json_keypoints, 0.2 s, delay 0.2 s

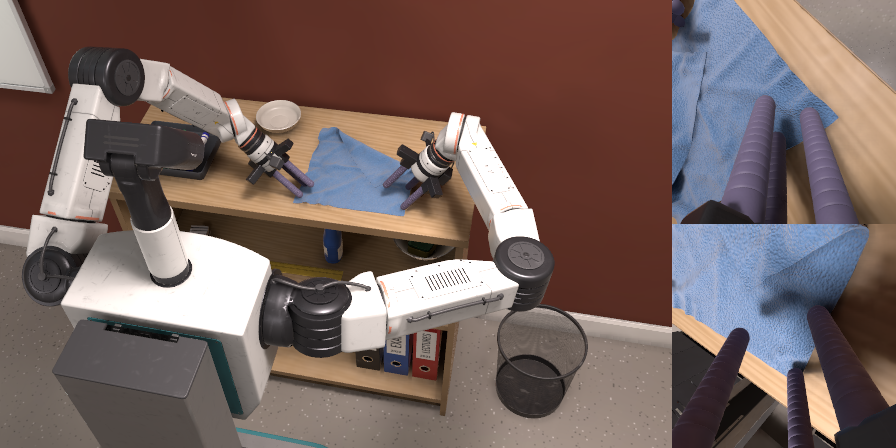R 621 -285 407, 0 54 -84, 86 -43 -27, 60. L 599 -52 406, -5 -69 -72, -84 42 -35, 28. Camera -610 -493 1731, 63 19 -75, 23 -97 -6
{"right": {"points": [620.4, -350.2, 507.6, 586.5, -267.9, 417.8, 655.0, -302.0, 395.9]}, "left": {"points": [604.9, 30.2, 492.5, 579.2, -42.4, 397.4, 619.1, -62.5, 413.9]}}

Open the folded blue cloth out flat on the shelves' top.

{"right": {"points": [616.6, -344.0, 509.8, 583.5, -261.3, 420.1, 651.6, -295.9, 398.3]}, "left": {"points": [608.2, 7.6, 507.3, 573.7, -44.5, 398.3, 637.2, -77.5, 419.5]}}
